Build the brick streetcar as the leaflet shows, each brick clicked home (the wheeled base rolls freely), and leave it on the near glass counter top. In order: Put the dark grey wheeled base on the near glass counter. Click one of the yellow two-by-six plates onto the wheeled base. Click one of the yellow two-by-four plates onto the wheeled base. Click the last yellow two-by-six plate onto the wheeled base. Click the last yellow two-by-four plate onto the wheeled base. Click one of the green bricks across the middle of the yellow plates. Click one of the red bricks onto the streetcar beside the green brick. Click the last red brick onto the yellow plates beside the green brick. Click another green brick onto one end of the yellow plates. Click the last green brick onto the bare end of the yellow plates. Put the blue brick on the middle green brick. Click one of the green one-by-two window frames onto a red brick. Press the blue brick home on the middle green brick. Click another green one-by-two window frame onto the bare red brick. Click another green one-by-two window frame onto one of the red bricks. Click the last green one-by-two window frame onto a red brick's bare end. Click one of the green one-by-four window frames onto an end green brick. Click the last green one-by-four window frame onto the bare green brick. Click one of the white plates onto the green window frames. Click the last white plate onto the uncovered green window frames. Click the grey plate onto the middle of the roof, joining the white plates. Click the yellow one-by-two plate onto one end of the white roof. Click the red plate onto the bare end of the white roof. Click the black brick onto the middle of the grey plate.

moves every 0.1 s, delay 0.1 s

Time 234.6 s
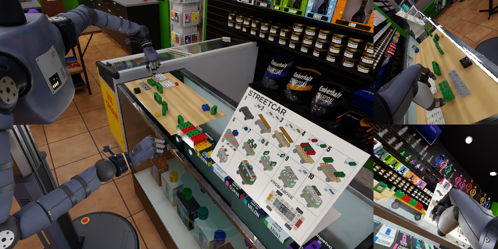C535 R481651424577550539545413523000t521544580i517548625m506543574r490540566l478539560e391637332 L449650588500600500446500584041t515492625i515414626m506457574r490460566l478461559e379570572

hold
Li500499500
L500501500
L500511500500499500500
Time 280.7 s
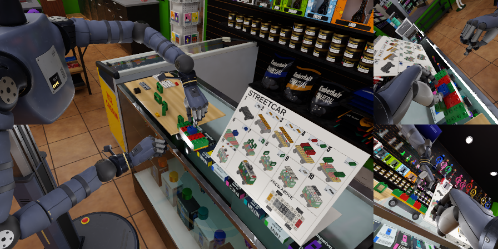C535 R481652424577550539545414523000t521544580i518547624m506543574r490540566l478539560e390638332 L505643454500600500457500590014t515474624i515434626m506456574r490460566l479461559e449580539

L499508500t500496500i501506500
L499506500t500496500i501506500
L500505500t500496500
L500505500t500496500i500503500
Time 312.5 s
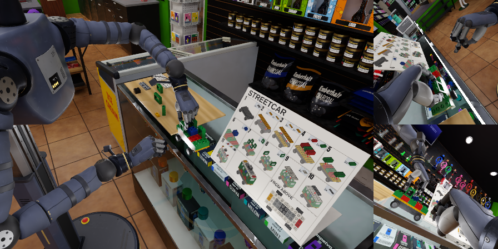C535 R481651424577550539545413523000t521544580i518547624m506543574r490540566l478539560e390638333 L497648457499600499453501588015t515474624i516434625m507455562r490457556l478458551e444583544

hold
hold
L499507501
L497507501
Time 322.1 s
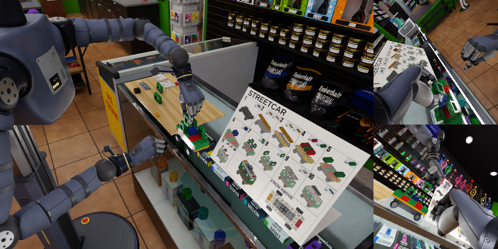C535 R481652424577550539545414523000t521544580i518547624m506543574r490540566l478539560e390638333 L502634444499600500452500588015t515475624i515434626m507455563r490457556l478458551e451576537

L504526492
L501524499e500509497
L500518501
L500509501
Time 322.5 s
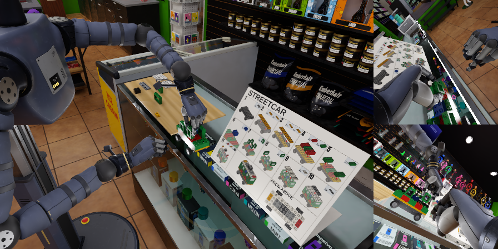C535 R481652424577550539545414523000t521544580i518547624m506543574r490540566l478539560e390638333 L504644441499600499450500587015t515475624i515434626m507455563r490457556l478458551e454581531

L499504500500499500500
hold
hold
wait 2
L500500503499501500500
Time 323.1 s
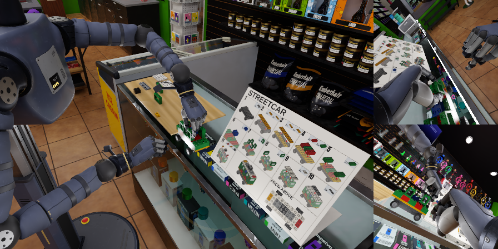C535 R481652424577550539545414523000t521544580i518547624m506543574r490540566l478539560e390638333 L504646441500600499449500586015t515475624i515434626m507455563r490457556l478458551e454582530

L501501505499502500500
L501502506
L501502504
L501502502
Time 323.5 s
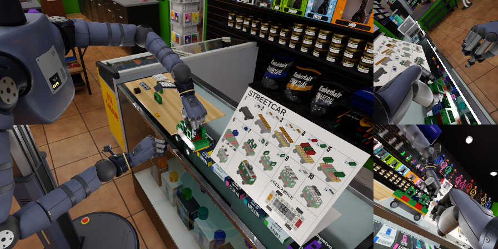C535 R481652424577550539545414523000t521544580i518547624m506543574r490540566l478539560e390638333 L504646442500600498451501587015t515475624i515434626m507455563r490457556l478458551e453583532

L500502501
L500502500
L500502500
hold
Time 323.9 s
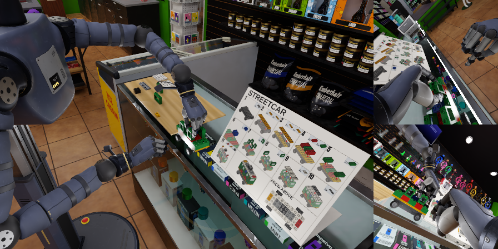C535 R481652424577550539545414523000t521544580i518547624m506543574r490540566l478539560e390638333 L504647443500600498451501587015t515475624i515434626m507455563r490457556l478458551e453583532

L500501500
hold
hold
hold
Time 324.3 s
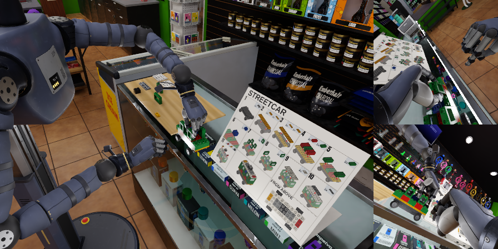C535 R481652424577550539545414523000t521544580i518547624m506543574r490540566l478539560e390638333 L504647443500600498451501587015t515475624i515434626m507455563r490457556l478458551e453583532

Lt502482496i503518495m500500501
Lt503478493i504522492
L500502500t503477493i504523492
L500503500t502477493i503524492m500500499
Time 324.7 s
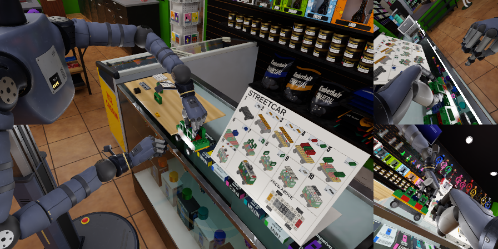C535 R481652424577550539545414523000t521544580i518547624m506543574r490540566l478539560e390638333 L504647443500600498451501587015t515475624i516434626m507455563r490457556l478458551e453583532

L499504500
L499506501
L499508501
L500508501
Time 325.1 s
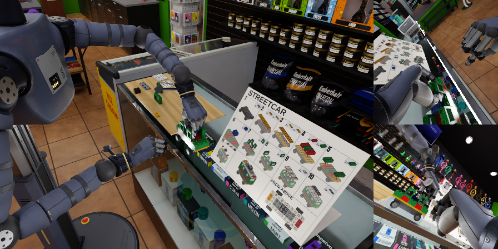C535 R481651424577550539545413523000t521544580i518547624m506543574r490540566l478539560e390638333 L504648443500600498451502587015t515474624i515434626m507455562r490457556l478458551e453584532

L500507502
L501507502
hold
L501507502
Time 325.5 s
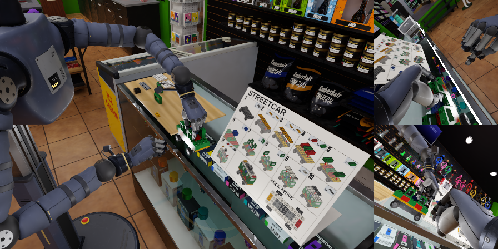C535 R481651424577550539545413523000t521544580i518547624m506543574r490540566l478539560e390638333 L504648443500600498451502587015t515474624i515434626m507455562r490457556l478458551e453584532

L499507502
L498507501
hold
L500507502
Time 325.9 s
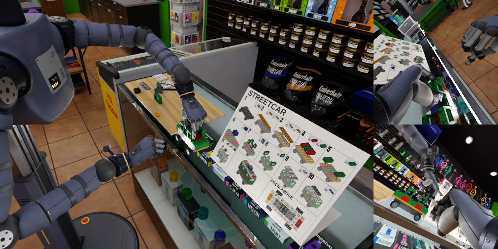C535 R481651424577550539545413523000t521544580i518547624m506543574r490540566l478539560e390638333 L504648443500600498451502587014t515474624i515434626m507455562r490457556l478458551e452584532

L500505502
L500504501
L500502501
L501501501
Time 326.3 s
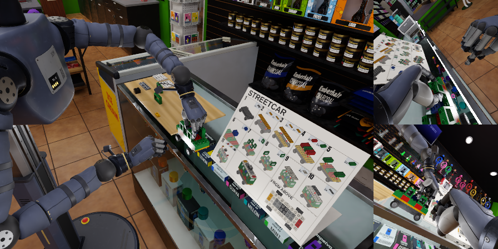C535 R481651424577550539545413523000t521544580i518547624m506543574r490540566l478539560e390638333 L504648443500600498451502587015t515474624i515434626m507455562r490457556l478458551e452584532

hold
L500501500
hold
hold
Lt502482495i503518494
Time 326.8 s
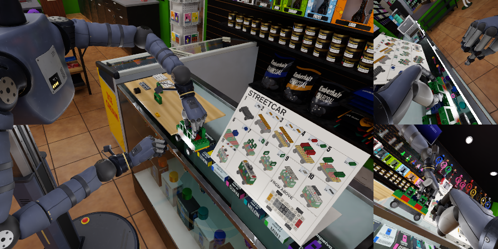C535 R481651424577550539545414523000t521544580i518547624m506543574r490540566l478539560e390638333 L504648443500600498451501587015t515474624i515434626m507455562r490457556l478458551e453584532

Lt501494499i501506499
Lt500501500i500499500
Lt500502500i500498500
Lt500503500i500497500
Lt500504500i500496500
Lt500506500i500494500m500501505r500500503l501502502
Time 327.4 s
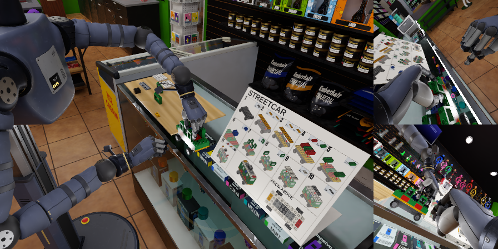C535 R481652424577550539545414523000t521544580i518547624m506543574r490540566l478539560e390638333 L504649443499600498451501587020t515477624i515430626m507455562r490457556l478458551e452584532

Lt500503500m500501506r500501504l501503503
Lm500500506r500502507l500501504
Li500500499m499500506r500501504l500501503
Lm499500506r499500503
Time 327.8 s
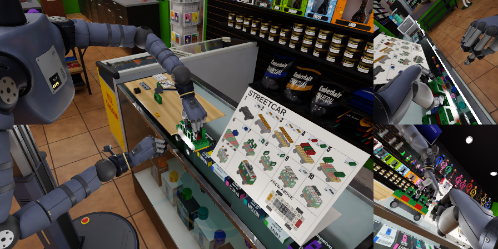C535 R481652424577550539545414523000t521544580i518547624m506543574r490540566l478539560e390638333 L504648443500600498451501587026t515481624i515425626m507456569r490459562l478460555e452584532

L500499500r500500502l500500502
L500496500m500500502r500500502l500500502
L500492500r500500502
L500488500l501500502
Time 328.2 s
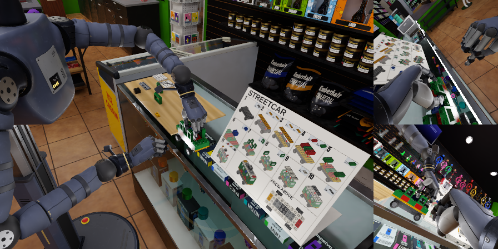C535 R481652424577550539545414523000t521544580i518547624m506543574r490540566l478539560e390638333 L504647443500600498451501587025t515481624i515425625m506457574r490459564l478461557e453584532

L500482500r500501501
L500477502r500501501l500500502
L496479509l500500501e496486510
L491484518
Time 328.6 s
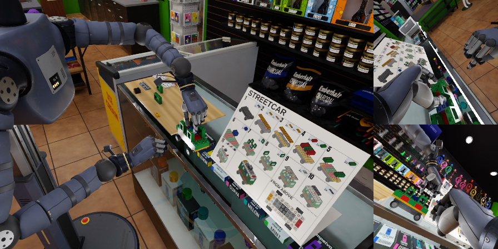C535 R481652424577550539545414523000t521544580i518547624m506543574r490540566l478539560e390638333 L504639443500600498451501587025t515481624i515425625m506457574r490460566l479461559e452581533

L487490529
L483495539
L480498546
L479500548
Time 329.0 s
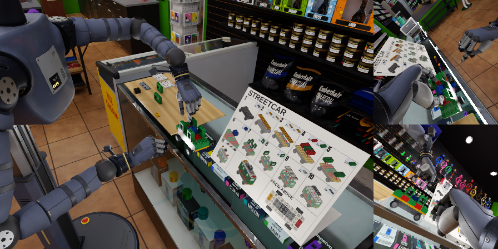C535 R481652424577550539545414523000t521544580i518547624m506543574r490540566l478539560e390638333 L498636457500600498451501587025t515481624i515425625m506457574r490460566l479461560e445577543

L478502549e462496533
L478503549501499501500e460494531
L478504549e459496527
L478507549e458496524
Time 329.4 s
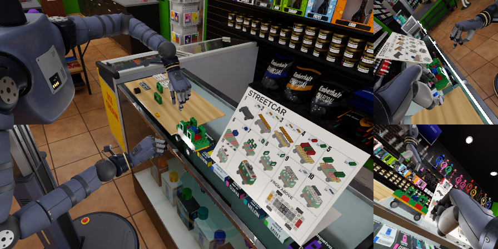C535 R481652424577550539545414523000t521544580i518547624m506543574r490540566l478539560e390638332 L489636478500600499450501587025t515481624i515425625m506457574r490460566l479461560e429576558

L478509549
L479510548
L479510548
L479510548501499500500
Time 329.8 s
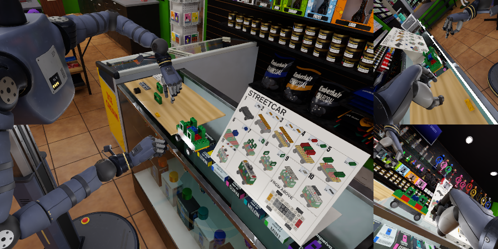C535 R481652424577550539545414523000t521544580i518547624m506543574r490540566l478539560e390638332 L479640499500600499450501587025t515481624i515425625m506457574r490460566l479461560e410574567

L479510549
L479510548
L480510545
L482509541
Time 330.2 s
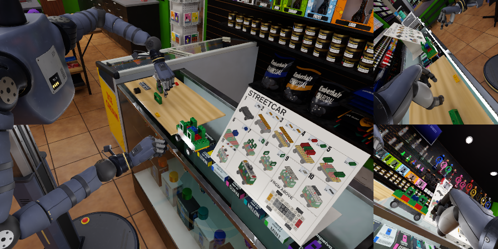C535 R481652424577550539545414523000t521544580i518547624m506543574r490540566l478539560e390638332 L470645520500600500449500586025t515481624i515425625m506457574r490460566l479461560e393572572

L485509535
L487508529
L490509521
L494508515
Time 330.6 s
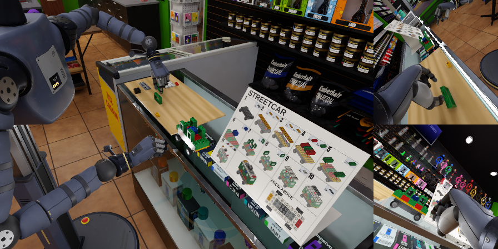C535 R481652424577550539545414523000t521544580i518547624m506543574r490540566l478539560e390638333 L464648534500600500449500586025t515481624i515425625m506457574r490460566l479461560e384570572

L497505507
L499502502
hold
hold
L500507500t500509500i500491500
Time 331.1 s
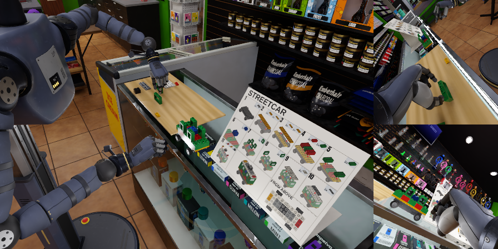C535 R481652424577550539545414523000t521544580i518547624m506543574r490540566l478539560e390638333 L463650537500600500449500586025t515481624i515425625m506457574r490460566l479461560e383569572

L500514500t500515500i500484500
L500519500500499500500
L500519500i500493500
L500516500
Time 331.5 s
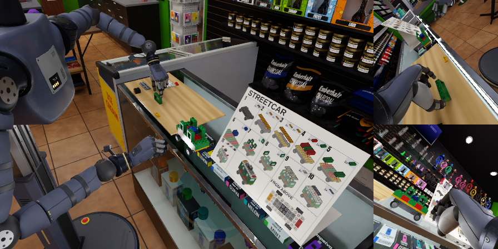C535 R481652424577550539545414523000t521544580i518547624m506543574r490540566l478539560e390638333 L463655537500600500449500586045t515494624i515411625m506457574r490460566l479461560e385570572

L500511500
L499506500t500501500
hold
hold
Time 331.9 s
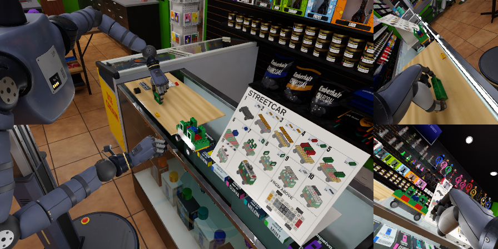C535 R481652424577550539545414523000t521544580i518547624m506543574r490540566l478539560e390638333 L463660537500600500449500586048t515496624i515410625m506457574r490460566l479461560e387572572

hold
Lt500495500i500505500
Lt500494500i500506500
Lt500494500i500506500
Lt500495500i500504500
